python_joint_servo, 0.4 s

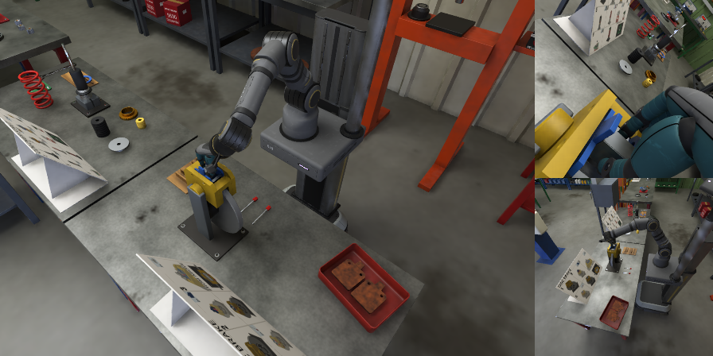R joints 0 26 19 84 -45 88 118, 504 1 282, 1 -4 -100, -2 -100 4, 11, tips 13 22 104, 13 54 106, 6 38 53. Torso joints 530. Base. Camera 904 569 987, -51 -44 -74, -65 76 0
arm.servo_j([-0.002, 0.455, 0.340, 1.465, -0.791, 1.537, 2.067])
arm.gripper.move(0.011)
arm.move_thumb(0.013, 0.022, 0.104)
arm.move_index(0.013, 0.054, 0.106)
arm.move_middle(0.006, 0.038, 0.053)
torso.move(0.530)
base.move(0.000, 0.000, 0.000)

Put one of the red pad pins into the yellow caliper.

arm.servo_j([-0.002, 0.444, 0.341, 1.454, -0.787, 1.554, 2.052])
arm.gripper.move(0.019)
arm.move_thumb(0.013, 0.017, 0.104)
arm.move_index(0.013, 0.060, 0.105)
arm.move_middle(0.005, 0.038, 0.060)
